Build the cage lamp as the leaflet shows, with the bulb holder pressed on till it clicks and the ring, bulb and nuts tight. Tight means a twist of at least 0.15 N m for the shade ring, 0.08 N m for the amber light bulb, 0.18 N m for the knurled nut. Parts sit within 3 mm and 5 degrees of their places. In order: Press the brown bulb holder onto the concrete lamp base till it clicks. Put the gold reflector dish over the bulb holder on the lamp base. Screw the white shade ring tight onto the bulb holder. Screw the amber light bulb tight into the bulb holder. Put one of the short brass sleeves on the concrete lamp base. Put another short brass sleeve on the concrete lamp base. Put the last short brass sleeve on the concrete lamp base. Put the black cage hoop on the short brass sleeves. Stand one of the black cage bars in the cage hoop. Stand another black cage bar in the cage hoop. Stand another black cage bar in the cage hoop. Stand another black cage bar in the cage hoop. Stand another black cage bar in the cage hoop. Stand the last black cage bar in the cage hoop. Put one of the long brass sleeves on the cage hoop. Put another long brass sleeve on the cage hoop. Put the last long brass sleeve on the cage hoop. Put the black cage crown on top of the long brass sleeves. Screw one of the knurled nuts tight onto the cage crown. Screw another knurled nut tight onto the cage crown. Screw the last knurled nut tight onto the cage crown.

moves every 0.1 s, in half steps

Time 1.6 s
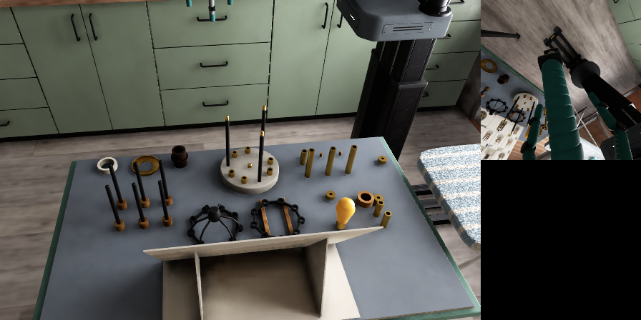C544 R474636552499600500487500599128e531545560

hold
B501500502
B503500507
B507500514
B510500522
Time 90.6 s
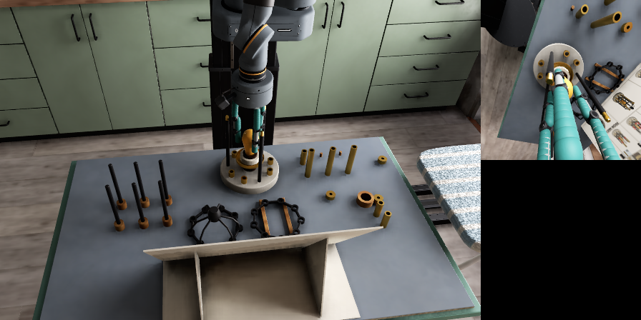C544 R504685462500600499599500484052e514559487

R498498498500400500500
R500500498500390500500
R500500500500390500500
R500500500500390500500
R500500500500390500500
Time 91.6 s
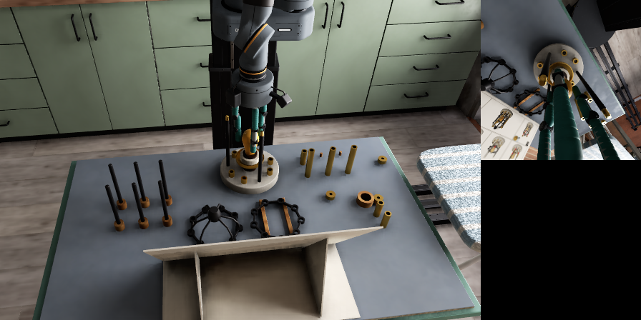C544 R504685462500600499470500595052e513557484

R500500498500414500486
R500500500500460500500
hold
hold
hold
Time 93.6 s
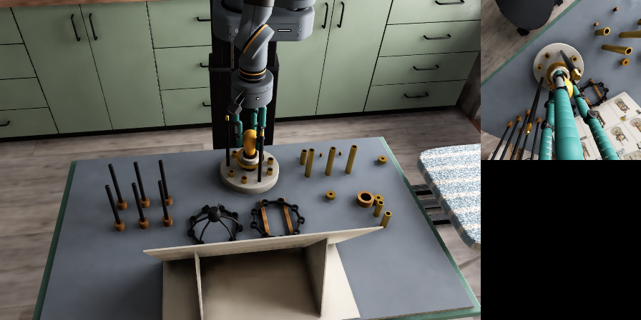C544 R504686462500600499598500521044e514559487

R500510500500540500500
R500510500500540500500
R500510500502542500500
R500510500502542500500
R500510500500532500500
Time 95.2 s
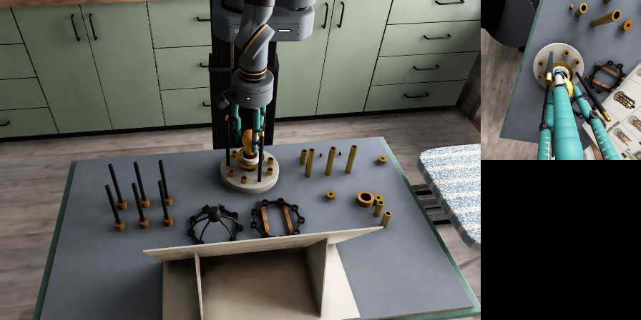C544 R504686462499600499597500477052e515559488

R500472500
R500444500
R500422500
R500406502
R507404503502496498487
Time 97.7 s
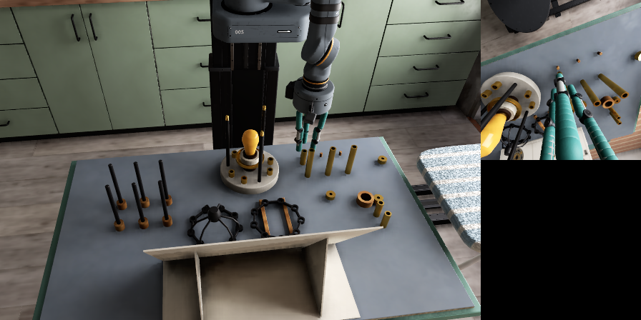C544 R544698473500600499585501552030e543567488

R500514500
R500524500
R500532500
R500528500
R500518498
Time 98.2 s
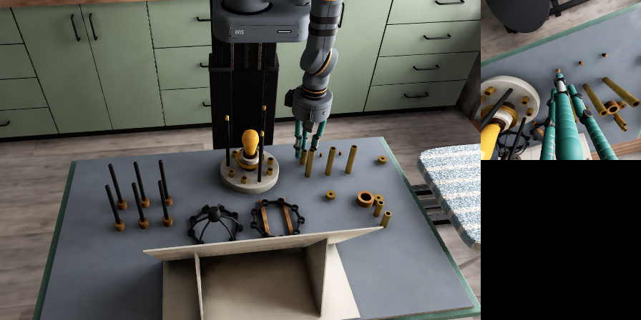C544 R544705473500600499585500552030e543573485

R500508500
hold
hold
R500500500500500500480
hold
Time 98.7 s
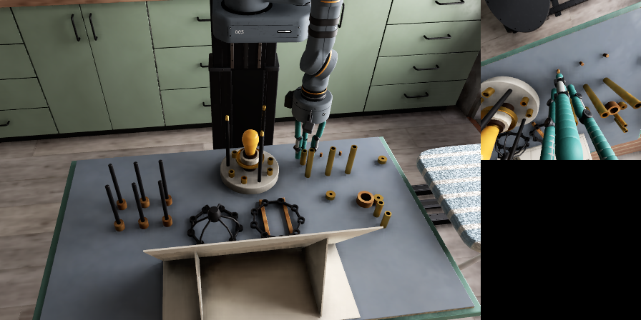C544 R544706473500600499585501552029e543574485

hold
hold
hold
hold
hold
hold
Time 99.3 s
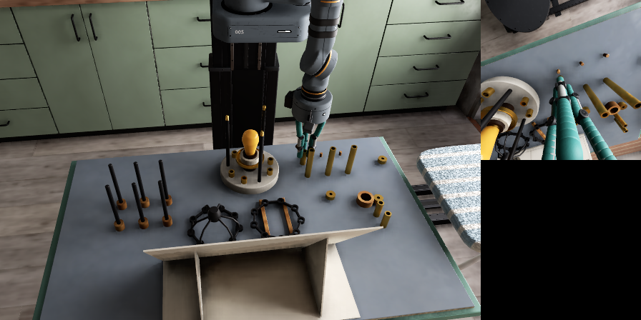C544 R544706473500600499585501552015e543574485

R500486500
R500470500
R500450500e501460547
R500436500
R500442502
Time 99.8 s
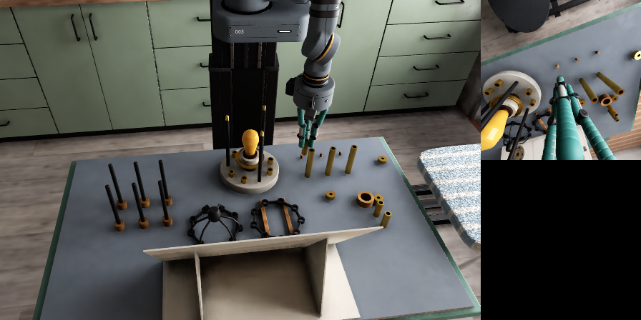C544 R544694473500600498585501552015e543566493

R500464500
R500484498
hold
hold
hold
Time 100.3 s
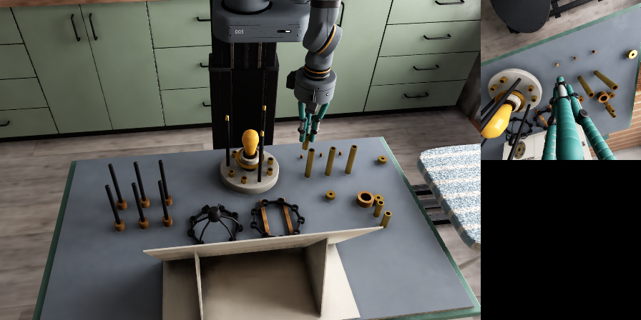C544 R544691473500600499585501552015e543562495

R500488500
R498472498
R491448498500502500500
R482428500502506500500
R464420496502512500500
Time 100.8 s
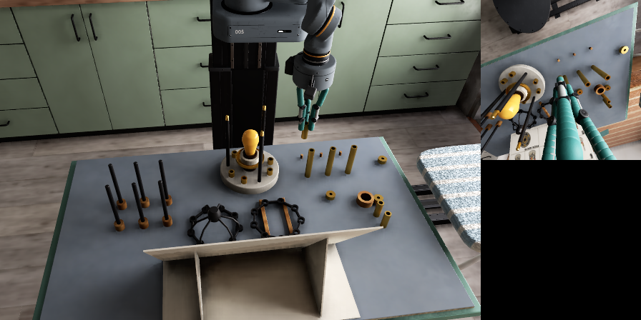C544 R542678472500600499587500550015e541554501

R444422490502518500500
R426432488502522500500
R413444487500526502500
R409454486500530502500
R407456487502530500500
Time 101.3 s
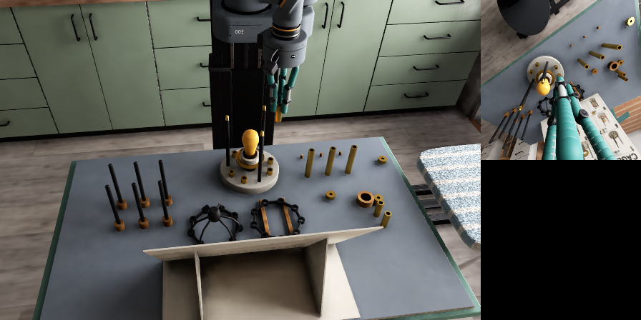C544 R520661469500600499596500528015e531544508

R406458485502530500500
R406458485500530502500
R407458487500530502500
R411460488500528500500
R424472489500522500500
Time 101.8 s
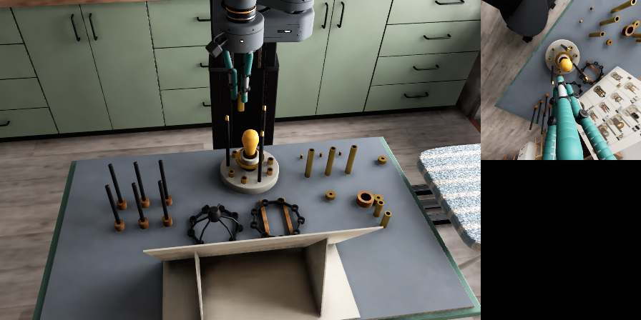C544 R495650465500600499600500501015e519541507

R440488489500518502500
R466508494500512502500
R487518497
R498514500
hold
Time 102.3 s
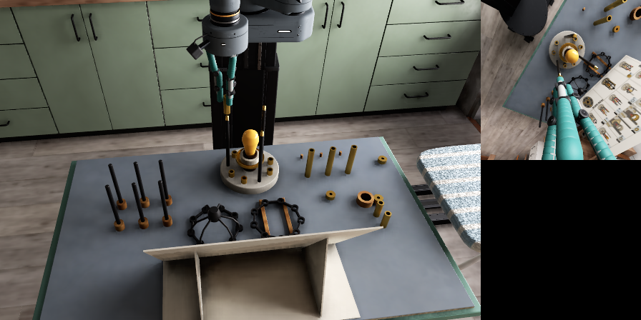C544 R489652463500600499600500494015e514543504

hold
hold
hold
R500510500
R500518500
R500522500
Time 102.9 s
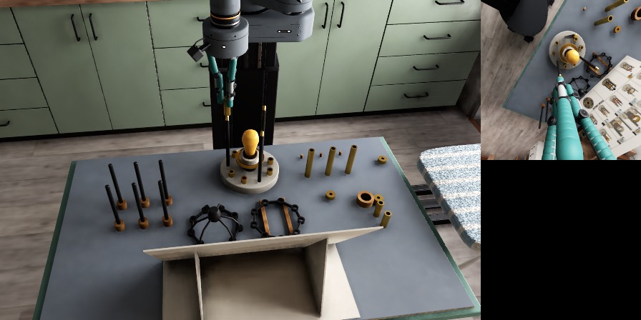C544 R489654463500600499600500494015e513543503

R500526500
R500536500
R500550500
R500566500
R500578500
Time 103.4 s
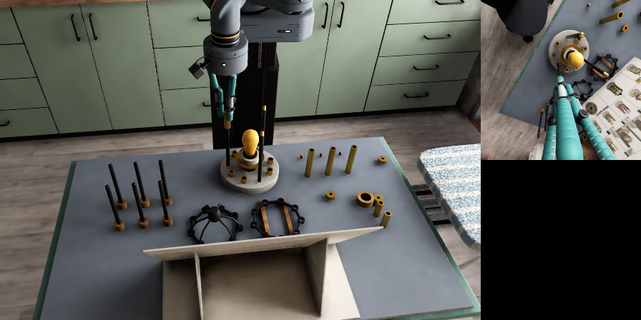C544 R489666463500600500600500494015e510549497

R500582500
R500582500
R500582500498500500500
R500582500
R500572500
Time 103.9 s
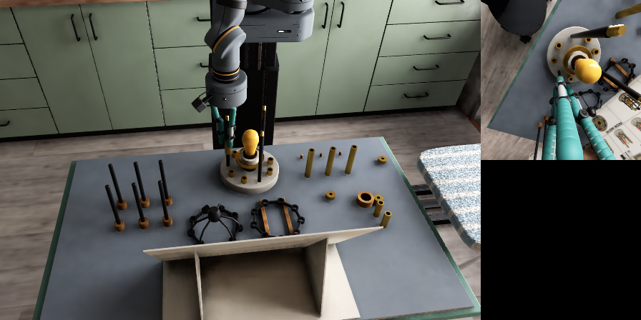C544 R489689463500600499600500494015e503563487

R500560500
R500542500
R500526500
R500510500
R500502500
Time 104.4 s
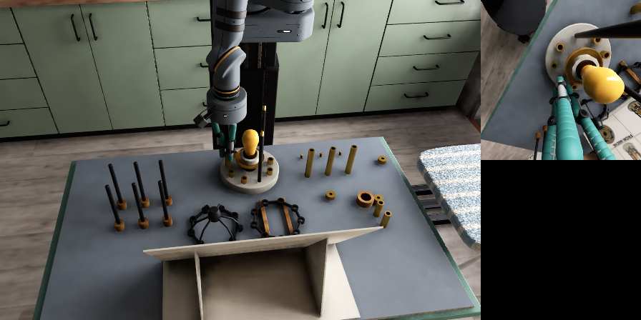C544 R489699463500600499600500494015e500570482

hold
hold
R500502500500500500514
R500502500500500500510
hold
hold
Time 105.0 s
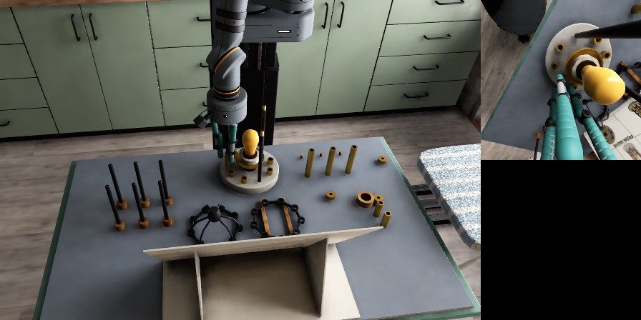C544 R489700463500600499600500494025e500571482

hold
hold
R500486500
R500468500
R500442500
R500418500
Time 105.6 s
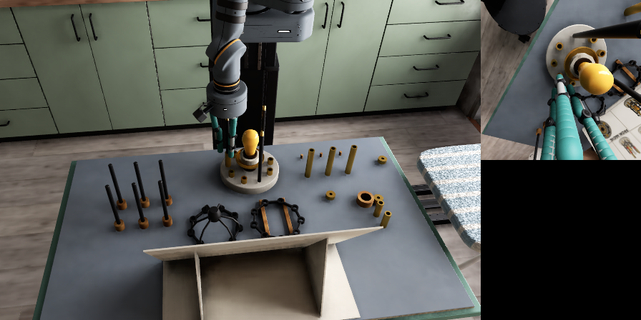C544 R489692463500600499600500494025e502565485

R500402500
R500394500
R500392500
R502392500e539452553
R513396495502498500500
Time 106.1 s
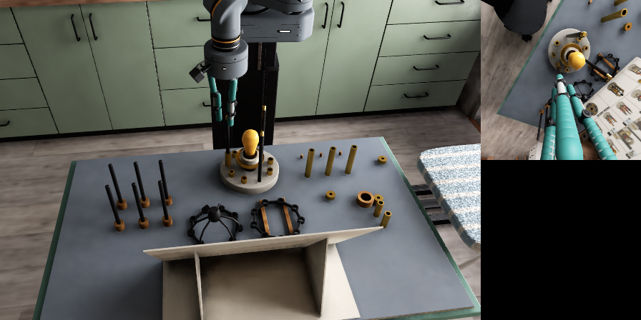C544 R489664463499600498600500494025e511547499

R530406489502494500505
R558438474502486500500
R580474463502480500500
R593508460502478500500
R598528461502478498500
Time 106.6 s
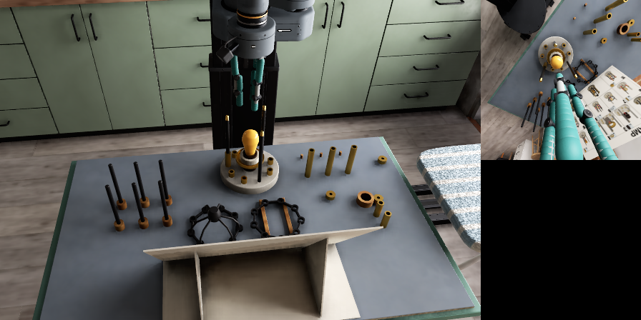C544 R506651457499600499600501508030e522543503

R598536461500478498500
R595540460500478498500
R596540462500480498500
R595540460498480498500
R595538460498478500500
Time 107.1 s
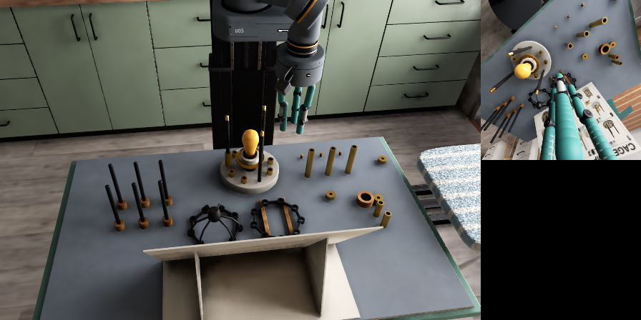C544 R532661447500600500596500527030e534551493

R595538460498478500500
R595540460498478498500
R595540460497478497500
R595540460498478498500
R595538460498478498500
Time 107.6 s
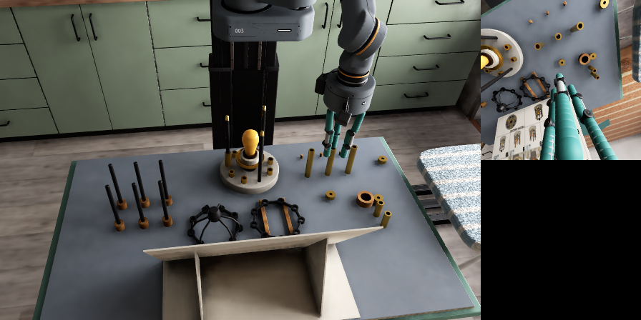C544 R558672436499600500588501547030e548563482

R595540460498478498500
R595542458497478497500
R589548459497480497500
R582556463498480498500
R563570471498486498500
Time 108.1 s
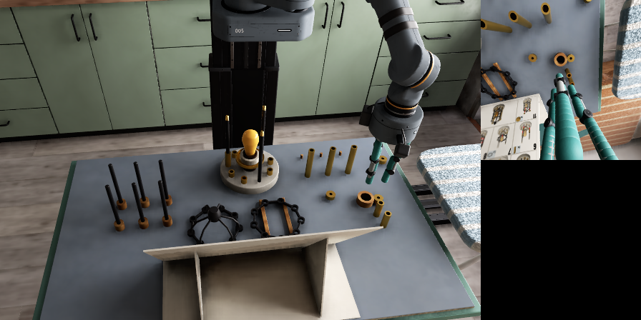C544 R581683428499600500579500562030e562581473

R541578480497492497500
R518564490497496497500
R505540495
R501518496
hold
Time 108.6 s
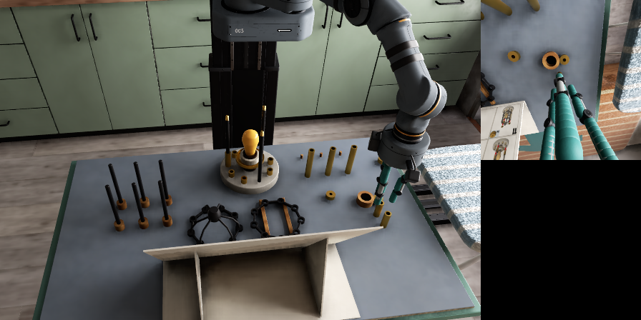C544 R588698425500600499575500566030e565594470

R500500498500500498500
hold
hold
R500508500
R500516500
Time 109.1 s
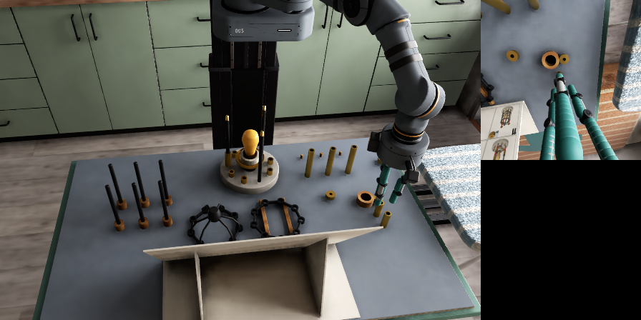C544 R588698424501600499575500566030e565594470

R500526500
R500532498
R500526498
R498518500
R500508500
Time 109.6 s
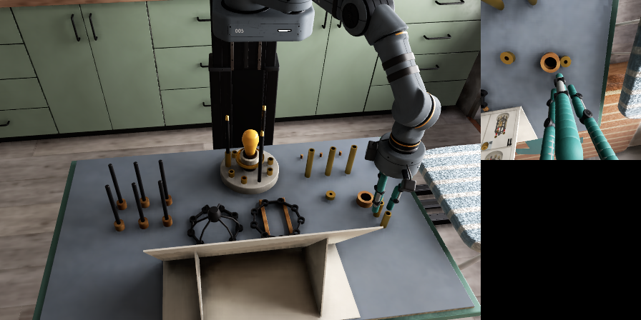C544 R588705424501600499575500566030e565599469

hold
hold
R500500500500500500480
hold
hold
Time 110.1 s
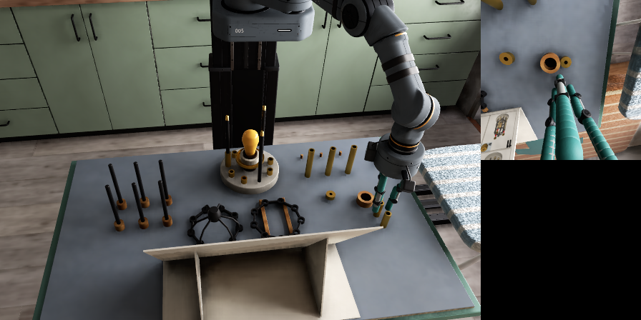C544 R588706424501600499575500566021e565600469

hold
hold
hold
hold
R500500500500500500494
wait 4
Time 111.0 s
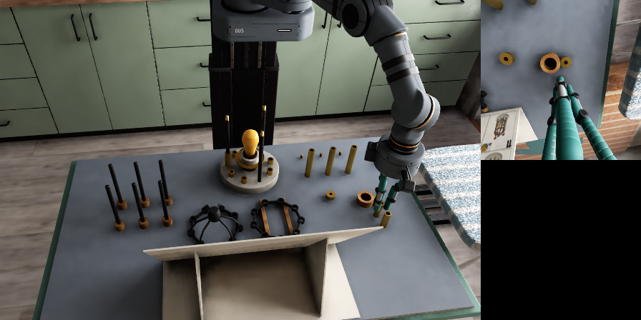C544 R588706424501600499575500566015e565600469

hold
hold
hold
R500486500
R500470500
R500450500
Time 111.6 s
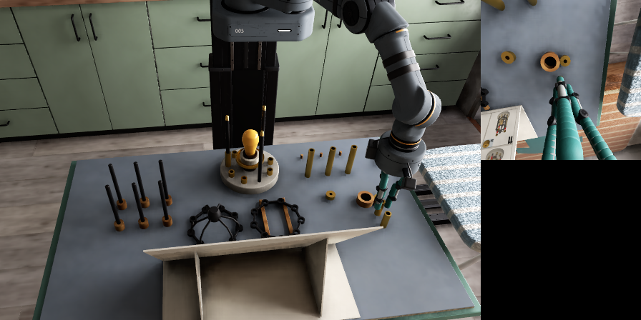C544 R589704424501600499575500566015e565597469

R498436500e499460513
R500442500
R500462502
R500484502
R500496500
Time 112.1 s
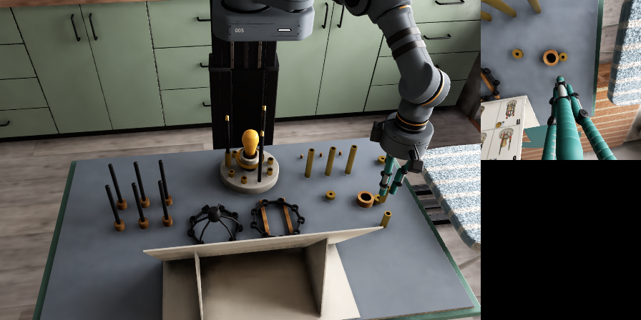C544 R588691424501600499575500566015e565589471

hold
hold
R491494506500496500500
R479488515500490500500
R461476527500480500500
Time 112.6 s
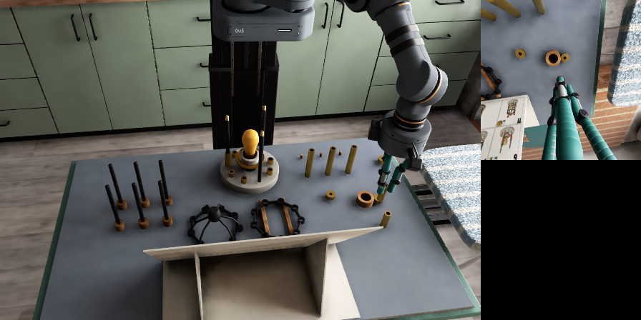C544 R586690426501600499572500569015e564586472

R443464540500470502500
R429456549500464502500
R424454554502462502500
R421454557502462502500
R420454555502460502500
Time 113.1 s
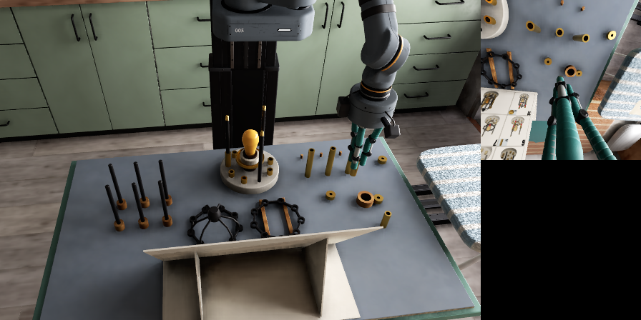C544 R568678438501600498547501589015e554566482

R422454555503460503500
R422454555503460503500
R422456555502460502500
R422456555502462502500
R420454555502460502500
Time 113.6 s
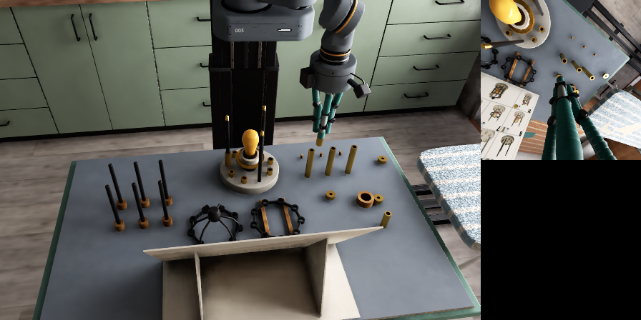C544 R546666453501600498511502599015e541549494

R420454555504460501500
R422454553505460503500
R422454553503462503500
R422454555502462502500
R424458552502462502500
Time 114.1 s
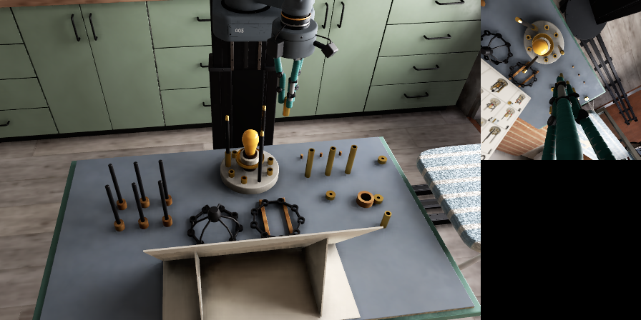C544 R525653467500600498474502597015e531538510

R434470544502468502500
R450486532502474502500
R470504519504484501500
R485516507
R496514501
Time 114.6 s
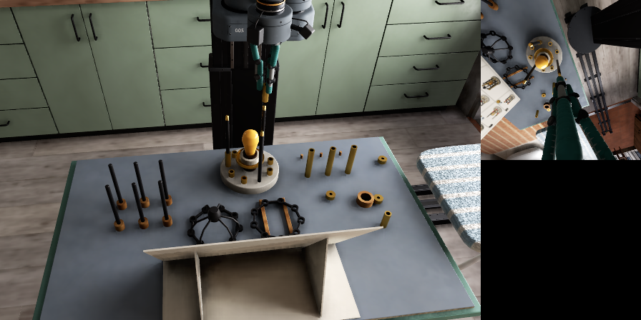C544 R514651475500600499455501590015e526535515

R500506500
hold
hold
hold
hold
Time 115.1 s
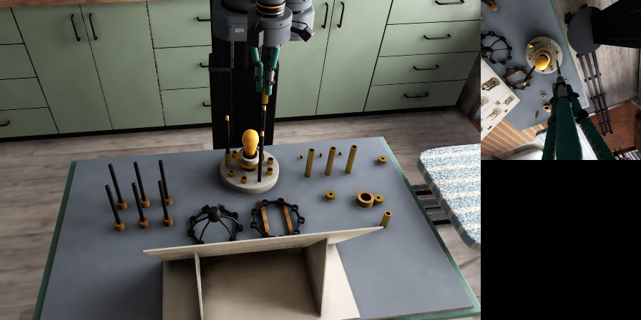C544 R513652475500600499456500590015e526536514

R498508500
R498516500500500498500
R498522498
R500526500
R500536500e495516477
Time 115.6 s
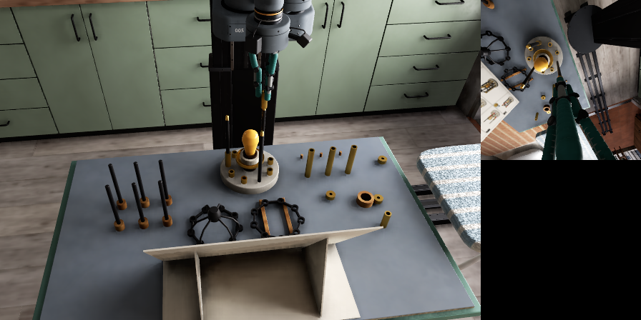C544 R513657475501600500456501590015e524537510

R500548500e493524469
R500564500e488534458
R500578500e484544448
R500584500e481552445
R500582500e482556447
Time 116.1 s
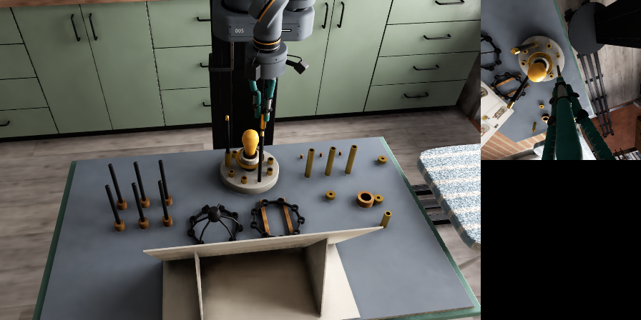C544 R513673475501600500456500590015e520548497

R500582500
R500580500
R500572500
R500560500
R500542500
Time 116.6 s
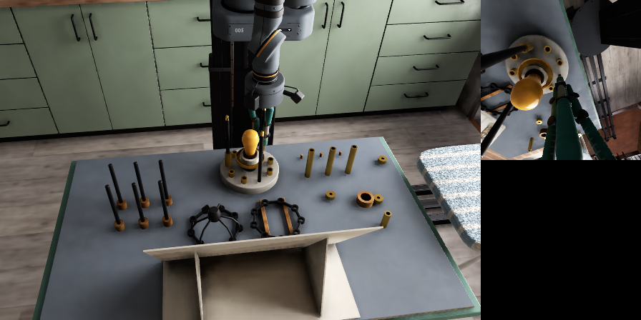C544 R513696475501600500456500590015e516564486

R500524500
R500512500
hold
hold
R500502500500500500514
